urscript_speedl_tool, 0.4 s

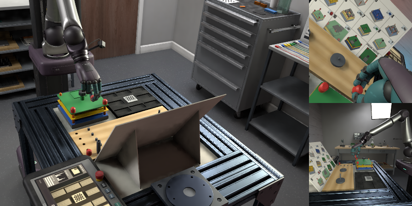R -175 661 1060, 3 100 -5, 60 -5 -80, 11, tips 15 32 125, 23 57 125, 7 60 126, -10 42 57, -21 41 52. Base. Camera 1643, 5 53 84, 100 -9 0

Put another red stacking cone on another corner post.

speedl(in_tool([-0.054, -0.136, -0.010, -0.01, 0.01, -0.21]), a=5)
rq_move(255)
set_thumb([0.000, 0.000, 0.000])
set_index([0.000, 0.000, 0.000])
set_middle([0.000, 0.000, 0.000])
set_ring([0.000, 0.000, 0.000])
set_little([0.000, 0.000, 0.000])
set_base([0.000, 0.000, 0.000])
